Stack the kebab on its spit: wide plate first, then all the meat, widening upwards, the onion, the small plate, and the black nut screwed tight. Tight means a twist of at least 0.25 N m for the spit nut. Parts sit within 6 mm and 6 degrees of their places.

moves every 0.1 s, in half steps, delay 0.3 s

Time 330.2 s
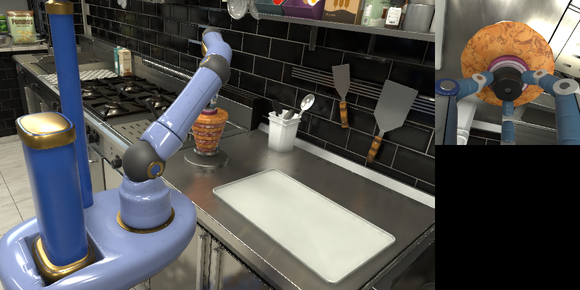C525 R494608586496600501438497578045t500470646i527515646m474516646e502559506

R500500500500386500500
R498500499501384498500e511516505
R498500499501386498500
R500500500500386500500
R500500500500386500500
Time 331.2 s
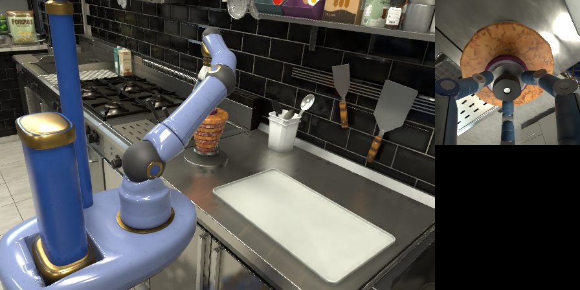C525 R500608584501600497461497408045t500470646i527515646m474516646e507566509

hold
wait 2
Rt500504500i496498500m503497500
R500500500500502500500
Rt500504500m503498500
R500498500500502500500t500499500i496498500m504498500
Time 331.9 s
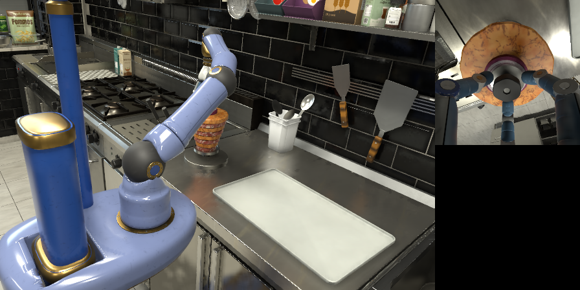C525 R500608584501600497472497404045t500470646i527515646m474516646e507567509

Rt500499500
R500498500501510498500i496498500m499500500
R500500500501548498500t500505499i495497498m505497498
R500500500500588500500t500513495i485491492m516491492e498492495
R498500499500610500500t500521491i475487485m526485485
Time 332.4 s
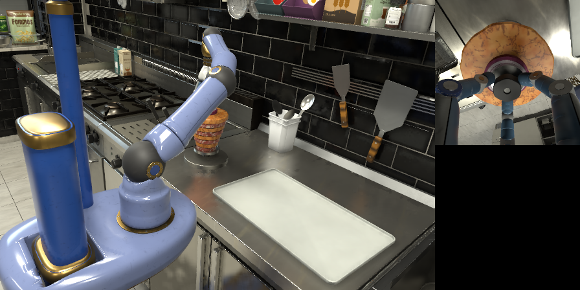C525 R500608584501600497470497405037t500472646i522512646m477513647e506566509

R500498500500616500500t500525487i467484478m532480478e495490497
R500498500500614500500t500526486i464483475m534478475
R500498500502614501500
R498498499500616500500i464485475
R500498500500616500500e490488497
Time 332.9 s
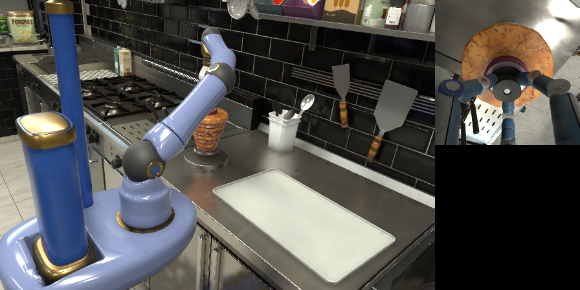C525 R497608583499600497409498460031t500477645i521508645m480513645e505564508

R499496502500616500500
R500496500500614500500
R500498500500614500500
R502498501500616500500e489488499
R502498501500616500500i464487475m533477475
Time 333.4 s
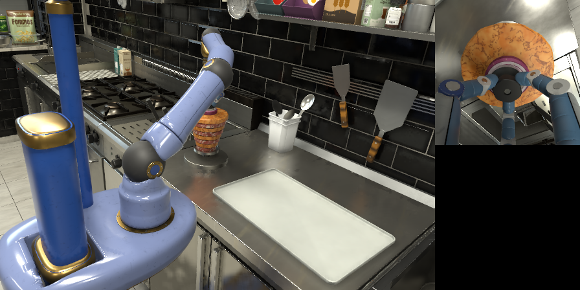C525 R494608584497600500419498559030t500477645i521508645m480513645e502559507

R502498501500614500500
R502498501500614500500
R502498501500616500500e487490496
R503498499500616500500
R503498499501614498500
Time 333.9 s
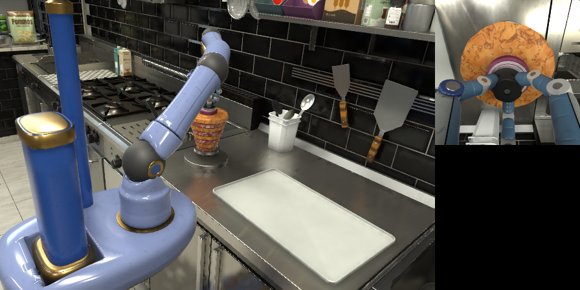C525 R494608588498600502510498599030t500477645i521508645m480513645e498555506

R501498498501614498500i463487476
R502500496500616500500e488490497
R502498496500616500500
R502498496500614500500
R502498496500614500500
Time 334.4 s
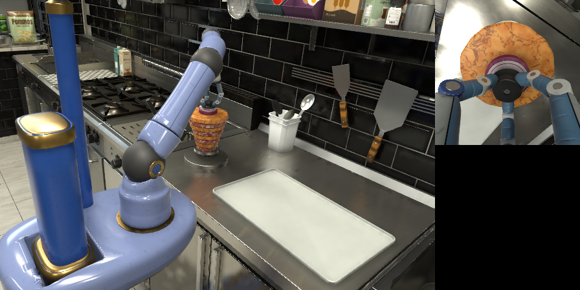C525 R497608591502600503591497541030t500477645i520509645m480513645e494552506

R500498496500614500500e487490498
R500498496500614500500i463488476
R500498496500616500500
R500498496500616500500
R497498496500608500500
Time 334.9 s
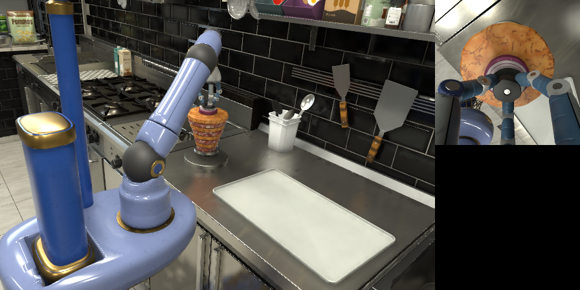C525 R500609589503600500587498450030t500477645i520509645m480513645e491550506

R497498496500566500500
R497498496498524499500
hold
R497498496500500500500
hold
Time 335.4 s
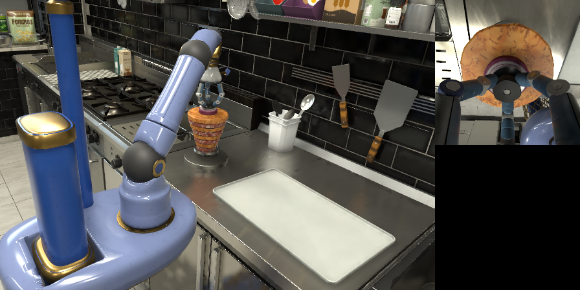C525 R501609586502600498512498401030t500477645i520509645m479513646e486548506

Ri463489476
R499498497500500500500
hold
hold
hold
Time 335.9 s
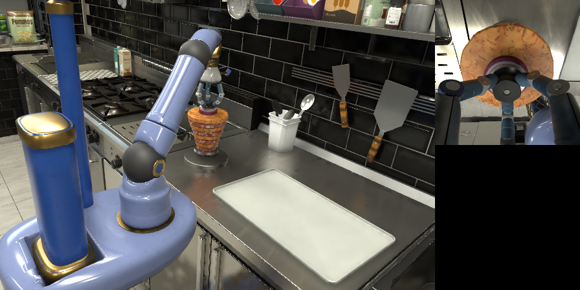C525 R501609586502600498510498401030t500477645i520509645m479512646e486548506

R501498498500500500500
hold
hold
R498498499
Rt500524487i467486478m535481476
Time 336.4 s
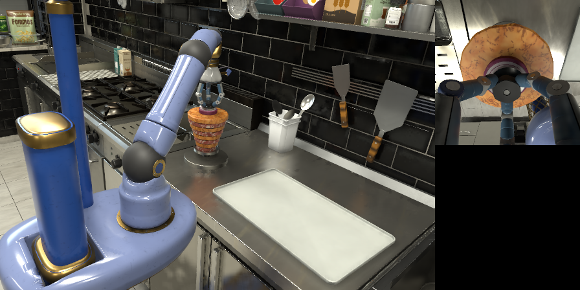C525 R502609586502600498510498400030t500477645i518510645m478512646e487548506

R496498498500498500500t500512495i483494492m519490491
R496498498500496500500t500499500i499500500m501500500
R496498498500496500500i501500500m499500500
R496498498500496500500t500499500i501501500m499500500
Rt500499500m499501500
R497498501500496500500t500498500i501502500m498501500
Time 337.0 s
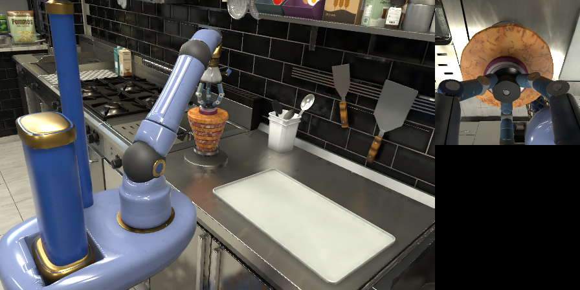C525 R502608586502600498511498401034t500475645i520511646m476512646e487548506

R497498501500468500500t500498499i501502499
R500500500500426500500
R503500499500396500500t500501500
R503500499500386500500
R500500500500386500500i501500500m500501500e521510499
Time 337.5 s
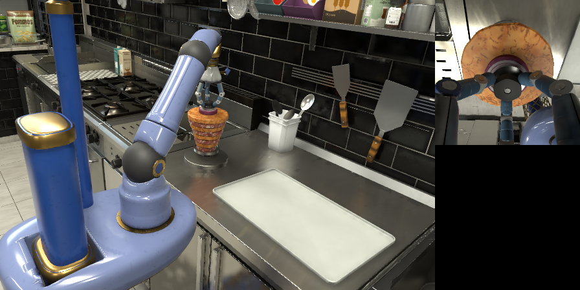C525 R501608586502600498528498404040t500472645i523513646m474513646e487549506

R498500499500386500500
R500500500500384500500
R500500500500384500500t500499500i502501501
R500500500500386500500t500498501m499501500e521512499
R501500498500386500500i502501501
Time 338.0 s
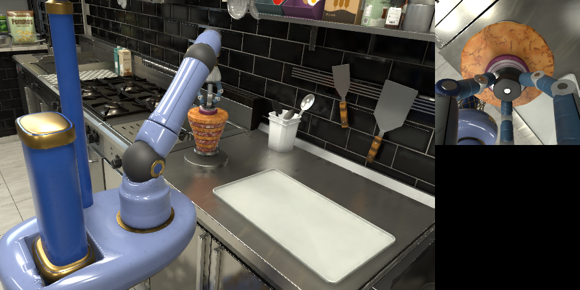C525 R500608590503600501597497475040t500473645i523513645m474514646e491551506

R501500498500386500500
R500498500500386500500t500499500
R500498500500386500500t500498500i501501500
R500500500499386502500e519518502
R498502499499386502500i501501500
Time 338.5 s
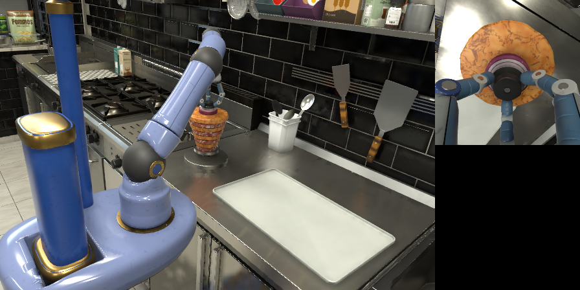C525 R496608590501600504570497571043t500471646i525515646m473515646e496553506

R500500500500386500500
R501500498500386500500
R501500498500386500500e516518503
R500500500500384500500
R500500500501384498500
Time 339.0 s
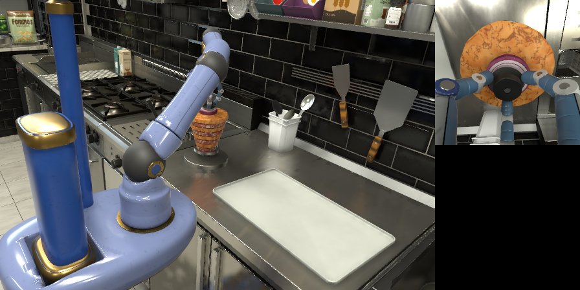C525 R494608587497600502474497596046t500469646i526516646m473515646e500557506

R500498500501386498500m500501500e513516506
R500498500500388500500
R499500502500386500500
R497500501500386500500
R498500499500386500500e511516505
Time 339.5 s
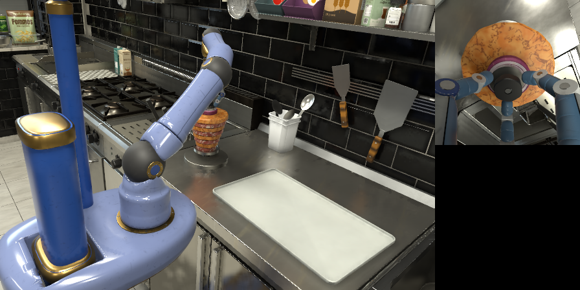C525 R495608584497600499403497525046t500469646i526516646m473515646e504561507

R501500498500386500500
R501500498501384498500
R499498497501386498500e509514504
R498498499500416500500
R502500501500460500500
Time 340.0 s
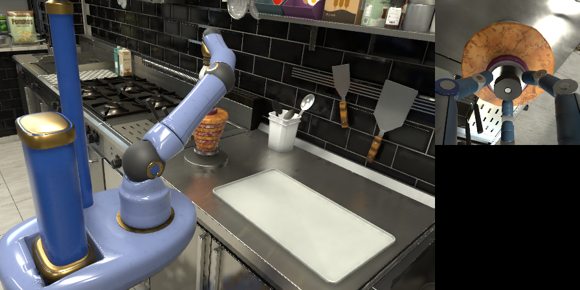C525 R499608583499600497430497429046t500469646i526516646m473516646e506564508

hold
hold
R500500500500500500500
Rt500504500i496498500m504497500
R500500500500502500500
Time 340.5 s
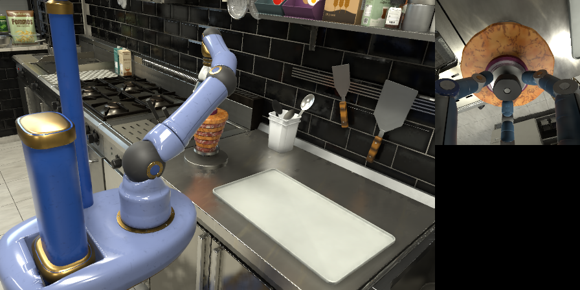C525 R500608584501600497472498404046t500469646i526516646m473516646e507566509

Rt500504500i496498500m504498500
R501500498500502500500t500504500i496497500m504498500
R499500497500502500500t500504500m500501500
R501500498500510500500t500499500i496497500m499500500
R501500498500548500500t500510496i487493494m515492494
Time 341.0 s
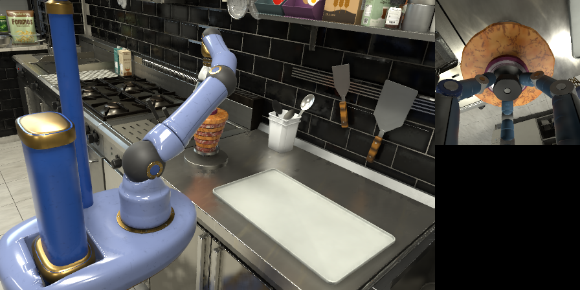C525 R500608584501600497471497404037t500474646i522513646m477514647e507566509

R500500500500590500500t500520491i477487487m526485486
R500500500500610500500i478489488e492490498
R500500500500614500500t500521490i475487485m526483484
R500498500500614500500t500524488i472485482m529481481
R500498500500616500500t500526486i469483478m532479477e492486498
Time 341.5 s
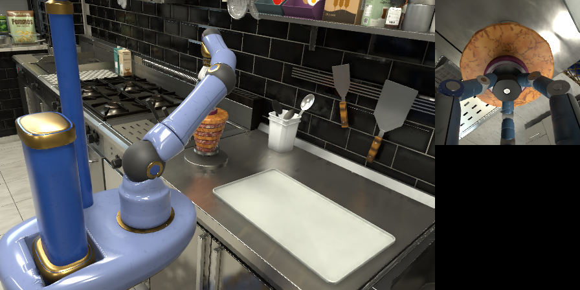C525 R499608583500600497426498433032t500476646i520511646m479514646e506564508

R500498500500616500500t500528484i466482475m535477474
R500498500500614500500
R500498500500614500500
R500498500500616500500e490488497
R502498501500614500500
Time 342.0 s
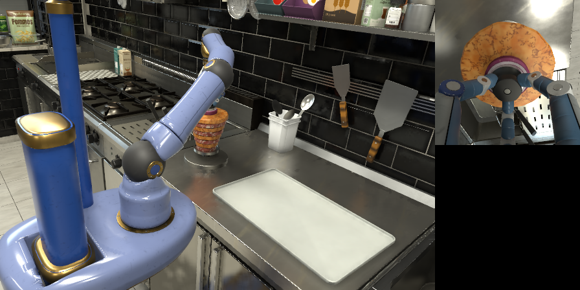C525 R495609584497600499405498531032t500477645i520511646m479513646e503560507

R501498498500614500500
R501498498500614500500
R500498500500616500500e486488497
R500498500500616500500
R500498500500616500500t500525487i467484478m531479478
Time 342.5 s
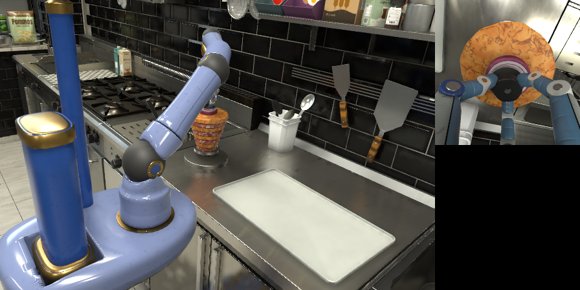C525 R494609587497600502479498598031t500477645i520511646m479513646e499556506

R500498500500614500500t500520491i473488485m524483485
R500498500500614500500i473489485e487490498
R500498500500616500500t500521490i471488483m526481483
R500498500500616500500t500524487i468487479m528479480
R500500500500616500500t500527485i464485476m531478477
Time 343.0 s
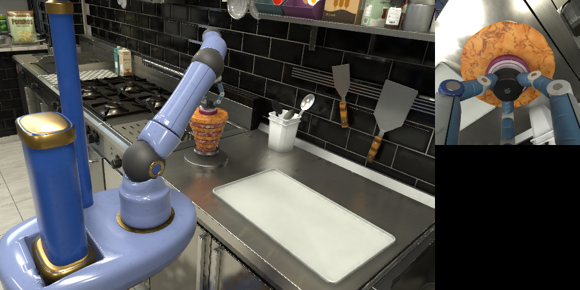C525 R496609590500600503574498567032t500476646i521510646m479513646e496553506

R500500500500612500500t500528484i462485474m532477475
R502500501500586500500m530477476e490496502
R500500500500496500500t500528485i461487474m529475476
hold
hold
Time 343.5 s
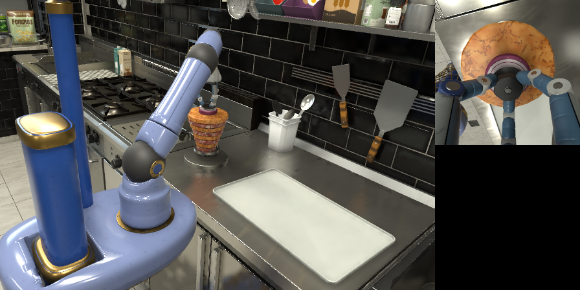C525 R499609589502600502598498479031t500477645i523509646m482514645e491550505

Rm532480476
hold
hold
R501500498500504500500
R501500498500508500500i463483474m533482476
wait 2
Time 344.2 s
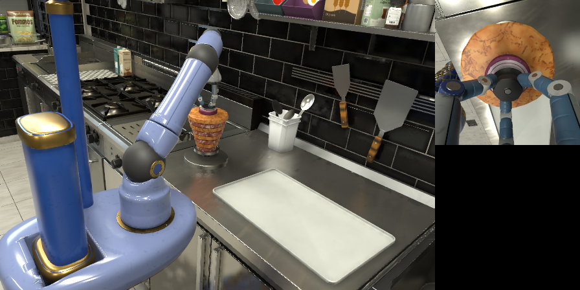C525 R499609590502600502600498494031t500477645i520512646m479509646e492551505

R501500498500506500500
R501500498500510500500
hold
hold
Rt500521489i471486482m526485484
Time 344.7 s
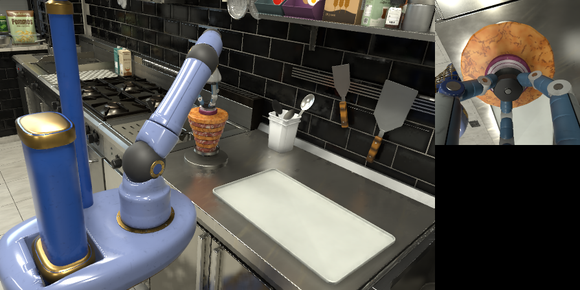C525 R499609590503600502599498489031t500477645i521511646m480510645e492550505

R501500498500500500500t500507497i489496496m509494496
Rt500499500i500500501m499500500
Rt500499500i500501500
Rt500499500i500501500m499501500
R500496500t500499500i501501499m498501500
R500472500t500495500i504503499m494503500
R503446499500502500500t500487500i510508499m490507500
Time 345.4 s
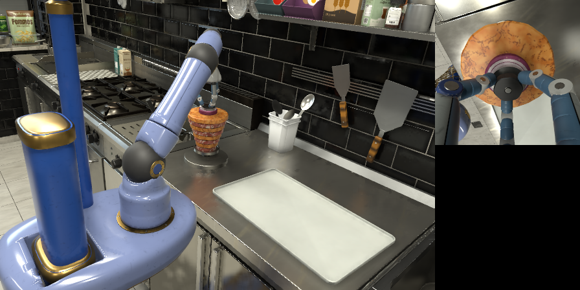C525 R499609589503600502599498488036t500474646i524512647m478512646e492550505

R513432491508502497500t500482500i513509500m486509500
R527434480518500495500t500482501i515510501m484510501
R546456469529500492500t500483501i515509501m484510501
R560482464534500490500t500487500i513508500m486508500
R561496465536500491500
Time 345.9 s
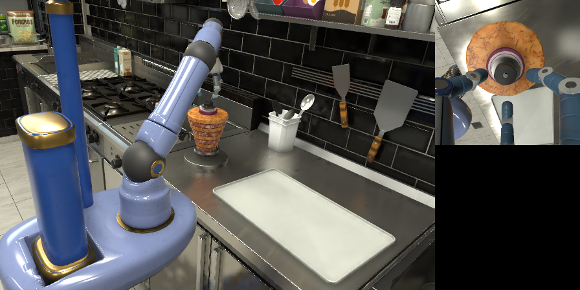C525 R502596588504600508599497487070t500455646i537521646m464521646e490546501

R559500466536500491500
R558502468536500491500
R558502468534500490500
R560500467536500491500
R563500466536500491500e479480439
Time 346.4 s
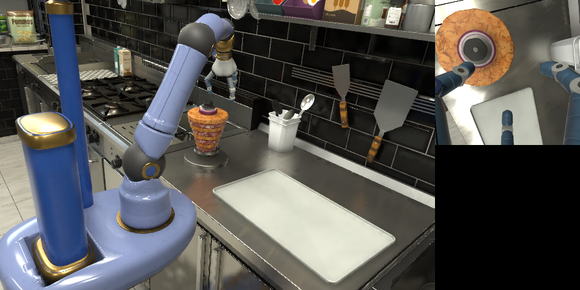C525 R518593580513591539599492485099t500443646i550529646m450529646e488532475

R563500466529500492500
R554502471521500494500
R531502482511500496500
hold
R500498500
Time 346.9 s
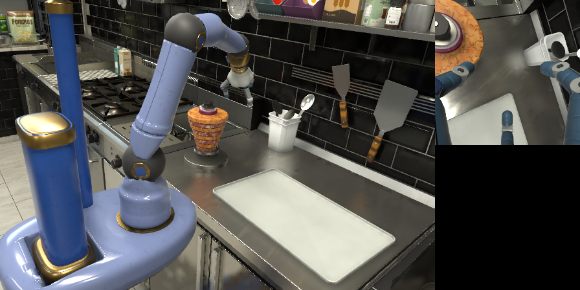C525 R534592572520576562598489482099t500443646i550529646m450529646e483528461

hold
hold
hold
hold
hold
